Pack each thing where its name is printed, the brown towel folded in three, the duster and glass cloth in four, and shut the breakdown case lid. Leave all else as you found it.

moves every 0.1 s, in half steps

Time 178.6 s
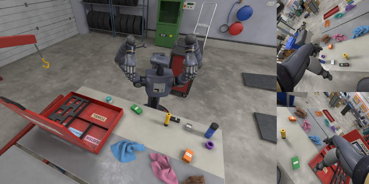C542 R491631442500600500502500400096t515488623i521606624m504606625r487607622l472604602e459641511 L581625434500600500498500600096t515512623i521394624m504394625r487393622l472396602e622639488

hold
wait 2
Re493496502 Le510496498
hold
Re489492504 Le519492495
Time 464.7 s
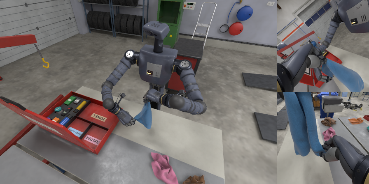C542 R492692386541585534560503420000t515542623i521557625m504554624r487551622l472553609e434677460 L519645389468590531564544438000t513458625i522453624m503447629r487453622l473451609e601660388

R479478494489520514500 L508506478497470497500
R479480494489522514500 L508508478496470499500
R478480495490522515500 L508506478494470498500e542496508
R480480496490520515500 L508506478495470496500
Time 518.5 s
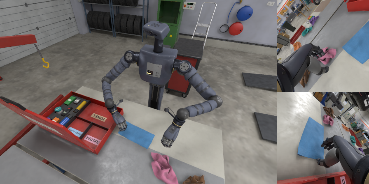C542 R469732398505599488574488434049t515515624i521579625m504579625r487580622l472582610e425688494 L551707356500600499569500572046t515484625i521422626m504422626r487422622l472420610e640666409

R511500506506468505500t500498500i500502500m500502500r500502500 L567470487502518501500t500502500r500498500l500498500
R509502505508472506500 L561472488500516500500
R506500502506476505500l501501500 L552478490500514500500i500499500m500499500
R505500504503484503500 L536486493500510500500
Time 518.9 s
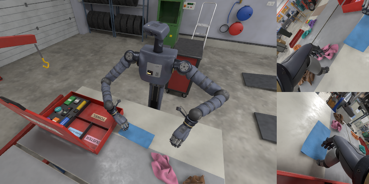C542 R471732400503600493587494451053t515513624i521581625m504581625r487581622l472583609e426687488 L565701354499600500577501563049t515485625i521421626m504421626r487420622l472418610e649657414

R503500503502490501500 L523492498500506500500
L510496500
hold
hold
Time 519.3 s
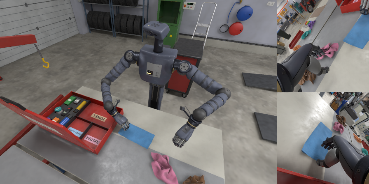C542 R471732400502600494589495455053t515513624i521581625m504581625r487581622l473584609e426687486 L568700353499600500579501561049t515485625i521421626m504421626r487420622l472418610e651655415

R498504499l500499500
R496508499t500501500r500497500l500497500
R494514498501500498500t501506500i500497500m500498500
R494520498t500503500m500497500r500497500
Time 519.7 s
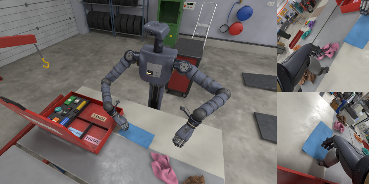C542 R470734400503600495589495455049t515516624i521579625m504580625r487579622l473581610e426687486 L568700353499600500579501561049t515485625i521421626m504421626r487420622l472418610e651655415

R493522497500500497500t500503500m500499500r500497500l500498500
R493520497t500508499i500495500m500497500r500497500l500497500
R494514498t500502500i500499500m500499500
R497510497501502498500t501508499i500495499m500496499
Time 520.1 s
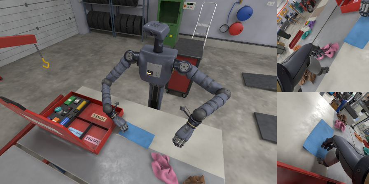C542 R469738399504600495589494455041t515521624i521576625m504577625r487576622l473578610e427688486 L567700353499600500579501561049t515485625i521421626m504421626r487420622l472418610e651655415

Rt500497501i499500500m500498500
R500500500500500500500i500500501
Ri500501501
R499500502t500498500
hold
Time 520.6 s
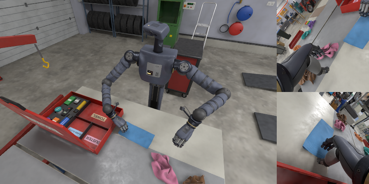C542 R469738399505600495589494454042t515518625i521575626m504575625r487576622l473578610e428688486 L567700353499600500579501561049t515485625i521421626m504421626r487420622l472418610e651656415

hold
R500502500
R500506500
R500508500498500499500
R500508500
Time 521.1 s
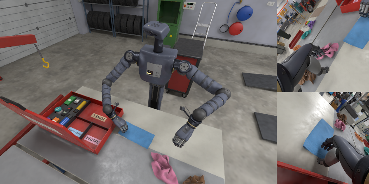C542 R469740399505600495589493454042t515518625i521575626m504575625r487576622l473578610e428689486 L568700353499600500579501561049t515485625i521421626m504421626r487420622l472418610e651656415

R500506500
R500506500
R500506500
R502504501
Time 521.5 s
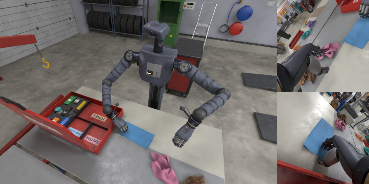C542 R469741399505600494589493454042t515518625i521575626m504575625r487576622l473578610e428689486 L567700353499600500579501561049t515485625i521421626m504421626r487420622l472418610e651656415

R502504501
R500504500
R500506500
hold
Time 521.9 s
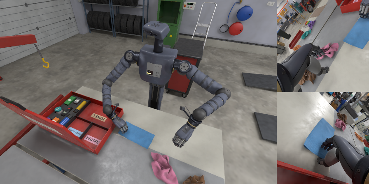C542 R469741399505600494589493454042t515518624i521575626m504575625r487576622l473578610e429689486 L568700353499600499579501561049t515485625i521421626m504421626r487420622l472418610e651655415

R500500500
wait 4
Rt500501500
hold
R500504500
hold
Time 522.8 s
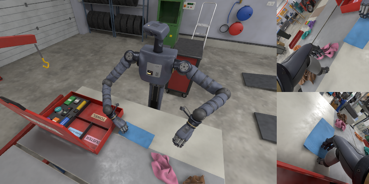C542 R469741399505600494589493454042t515518624i521575626m504575625r487576622l473578610e428689486 L568700353499600500579501561049t515485625i521421626m504421626r487420622l472418610e651655415

R500506500
Rt500501500i500498500r500497500l500497500
Rt500506499i500496499m500498499r500493500l500493500
R503506500t500511498i500494498m500497499
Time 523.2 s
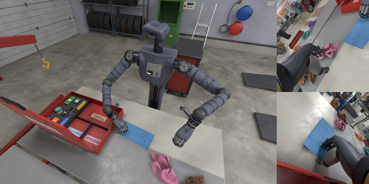C542 R469741399505600494589493454040t515519624i521573626m504575625r487573622l473575610e429689486 L568700353499600499579501561049t515485625i521421626m504421626r487420622l472418610e651655415

R504506498500500497500t501516497i500492498m500496499
R507506498498500496500i500494499m500497500r500498500l500498500
Rt501511498i500494500m500496500r500498500l500498500
R504502498t501509498i500494499m500495499r500497500l500496500
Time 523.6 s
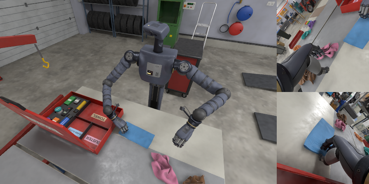C542 R470742398506600494589492454020t516533622i521566624m504571624r487569622l473571610e429690486 L567700353499600500579501561049t515485625i521421626m504421626r487420622l472418610e651656415

R504504498500500497500t500508498i500494499m500495499r500496500l500496500
R504504498t500506498i500494499m500495499r500496500l500496500
R504504498498500499500t500505499r500496500l500497500
R504504498498498499500t500506499i500496500m500497501r500497500l500497500
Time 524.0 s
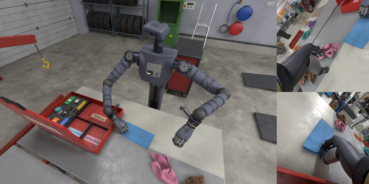C542 R471742398508599493588490454008t516539621i521560623m504564623r487563622l473566610e430690486 L568700353499600500579501561049t515485625i521421626m504421626r487420622l472418610e651655415

R504506498498498499500i500496499m500498500r500497500l500497500
R503506497498500499500t501506498i499495499m500497500r500497500l500497500
Rt500503499i500496499r500497500l500497500
Rt500499501i500499501m500499501
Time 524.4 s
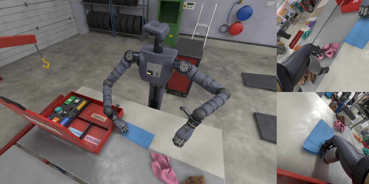C542 R471742397509599492588488455004t516541621i521558623m504561624r487560622l472562610e430691486 L568700353499600499579501561049t515485625i521421626m504421626r487420622l472418610e651655415

Rt500497502i500500501m500501501r500498500
Rt499496502i500501501l500499500
Rt499495502r500498500l500498500
R499508502
Rt499494502
Rt499494502i500501501
Rt499493502
R499508502t500496501i500499500m500499500
R500508500r500499500l500499500
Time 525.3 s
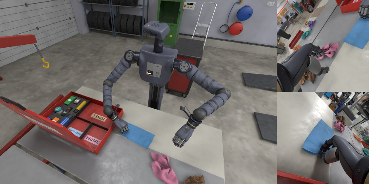C542 R472742397509599492588488455007t516539622i521559625m504562625r487557622l472559610e430691486 L568700353499600499579501561049t515485625i521421626m504421626r487420622l472418610e651656415

R500508500501500498500t500501500i500498499m500498500
R500508500500500497500t500507498i500495498m500497499
R503508500t501513496i500492498m500496499
R504506498i500493498
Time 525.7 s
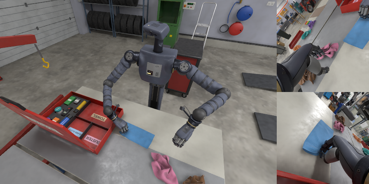C542 R472742397510599492588487455002t516541621i521557624m504559624r487556622l472558610e430691486 L567700353499600499579501561049t515485625i521421626m504421626r487420622l472418610e651656415

Rt501511496i499493498m500497499r500499500l500499500
R503506500498500499500t501511496i499492497m500497499r500498500
R503506500l500499500
Rl500499500
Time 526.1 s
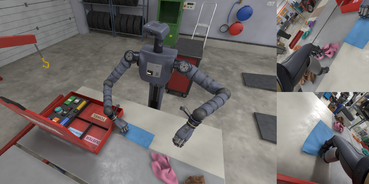C542 R473742397511599491588486455000t515542622i521557624m504558624r487555622l472557610e431691486 L568700353499600499579501561049t515485625i521421626m504421626r487420622l472418610e651656415

Rt502512495m501497499
Rr500499500
hold
Ri500491497
hold
R502504501l500499500
R502502501
R502498501
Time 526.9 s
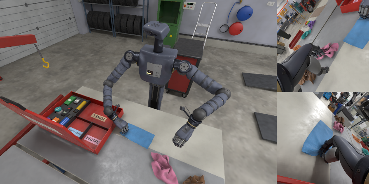C542 R473742397511599491588486455000t516543621i522556624m505557624r487554622l472555610e431691486 L568700353499600500579501561049t515485625i521421626m504421626r487420622l472418610e651656415

R500492500
R500488500t501511496
R500486500m500498500
R501484498
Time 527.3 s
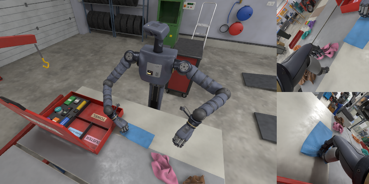C542 R473739397511599491588486455000t516543622i522557625m505556624r487554622l472555610e430691486 L568700353499600500579501561049t515485625i521421626m504421626r487420622l472418610e651656415

R504480498t501511496i499490497r500499500
R505478497m500497499l500499500
R505478497t502512495r500499500
R504482498i499489496r500499500l500499500
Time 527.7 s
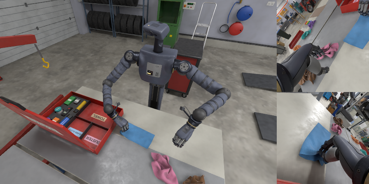C542 R474735396511599491588486455000t515543622i522556625m504555624r487553622l472554610e429690485 L568700353499600500579501561049t515485625i521421626m504421626r487420622l472418610e651655415

R503486500m500497499r500499500
R501490498
R501496498l500499500
Rr500499500
hold
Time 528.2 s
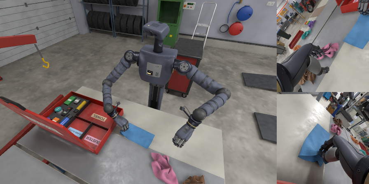C542 R475733396511599491588486455000t516543622i522556625m504555624r487551622l472553610e429689485 L568700353499600500579501561049t515485625i521421626m504421626r487420622l472418610e651655415

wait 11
R499502502
R496506502
R496512502
R495516503
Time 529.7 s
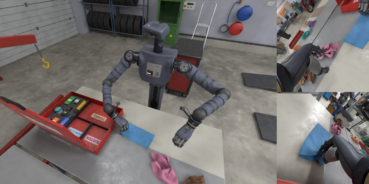C542 R474735396511599491588486455000t516543622i522556625m504555624r487551622l472553610e429690485 L568700353499600500579501561049t515485625i521421626m504421626r487420622l472418610e651655415

R495518503
R495518503
R495518503
R495516503
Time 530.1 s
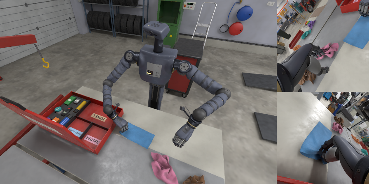C542 R473739397511599491588486455000t516543622i522556625m504555624r487551622l472553610e430691486 L568700353499600500579501561049t515485625i521421626m504421626r487420622l472418610e651655415

R492508504t501508497i499492497m500499499r500502500l500502500
R492502504t500497501i499500499m500504501r500507500l501506500
R492498504t499488502i499507500m500508501r500513500l500510500
R492498504i500505500m500506501r500508500l500506500
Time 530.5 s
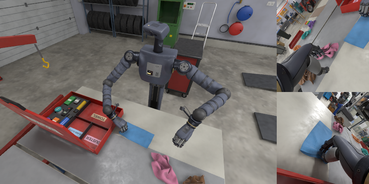C542 R471740397511599491588486455003t515540623i521558625m504558625r487558622l472559610e429691487 L567700353499600500579501561049t515485625i521421626m504421626r487420622l472418610e651655415

R491496505t500485502i500511501m500510501r500511500l500510500
R493496505t500494501i500504501m500504501r500504500l500506500
R495490503t500492500i500507500m500507500r500508500l501509500
R497486503t500498500i500502500m500502500r500502500l500504500
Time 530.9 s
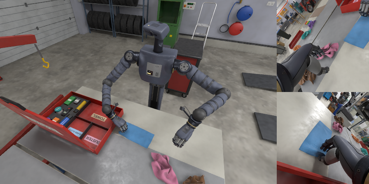C542 R470739398511599491588486455024t515528625i521566626m504566626r487566622l472567610e428690488 L567700353499600500579501561049t515485625i521421626m504421626r487420622l472418610e651656415

R497480503t500495500i500505500m500505500r500505500l500506500
R499478502t500497500i500503500m500503500r500502500l500503500
R500476500t500495500i500505500m500505500r500505500l500504500
R500478500t500497500i500502500m500502500r500502500
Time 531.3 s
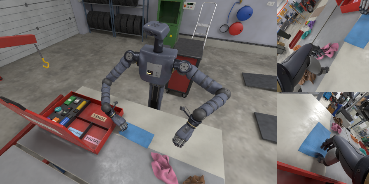C542 R469734399511599491588486455035t515522624i521572626m504572626r487572622l472574610e427689488 L567700353499600500579501561049t515485625i521421626m504421626r487420622l472418610e651656415

R499482502t500497500i500503500m500503500r500503500l500503500
R499488502
R500494500
hold
